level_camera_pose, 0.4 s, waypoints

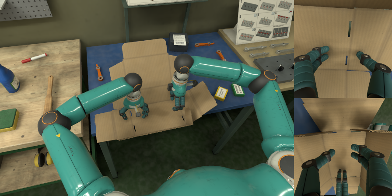R 145 677 520, 0 100 1, 25 1 -97, 39, tips 0 -29 146, 12 28 147, -12 28 147. L -40 740 485, 0 100 1, -97 0 -24, 70, tips 0 43 145, 12 -42 146, -12 -46 146. Base. Camera 1608, 2 78 63, 100 -3 0
R536669380500600501525501403039t500500500i500500500m500500500 L490685371500600501403500476070t500500500i500500500m500500500 B500500500

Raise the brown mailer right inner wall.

R536684380500600501526501403040i500501500 L490688371498600500403498476071t500501501i500498501m500501501
